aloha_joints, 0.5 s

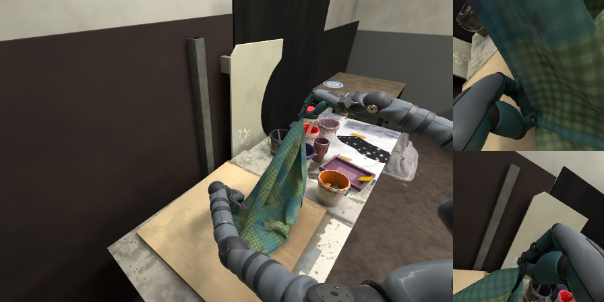R joints 111 17 -90 63 -95 36 -144, 637 57 454, 37 45 -81, 79 30 53, 0, tips 15 42 124, 24 47 125, 5 48 125, -10 43 56, -22 42 51. L joints 53 34 -33 42 72 -64 -57, 577 302 38, 0 7 -100, -73 68 5, 4, tips 15 -40 122, 23 -58 125, 6 -59 124, -10 -42 57, -22 -42 51. Torso joints 650. Camera -48 347 803, 81 -2 -58, -5 -100 -3
[0.932, 0.589, -0.575, 0.731, 1.253, -1.120, -1.000, 0.05, 0.015, -0.040, 0.122, 0.023, -0.058, 0.125, 0.006, -0.059, 0.124, -0.010, -0.042, 0.057, -0.022, -0.042, 0.051, 1.940, 0.299, -1.564, 1.101, -1.666, 0.635, -2.507, 0.00, 0.015, 0.042, 0.124, 0.024, 0.047, 0.125, 0.005, 0.048, 0.125, -0.010, 0.043, 0.056, -0.022, 0.042, 0.051, 0.650]

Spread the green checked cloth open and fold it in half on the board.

[0.932, 0.589, -0.575, 0.731, 1.253, -1.120, -1.000, 0.09, 0.015, -0.037, 0.123, 0.024, -0.059, 0.125, 0.006, -0.060, 0.125, -0.010, -0.040, 0.063, -0.021, -0.040, 0.056, 1.940, 0.300, -1.563, 1.101, -1.666, 0.635, -2.507, 0.00, 0.017, 0.060, 0.117, 0.021, 0.039, 0.121, 0.005, 0.040, 0.121, -0.010, 0.043, 0.056, -0.021, 0.041, 0.051, 0.650]
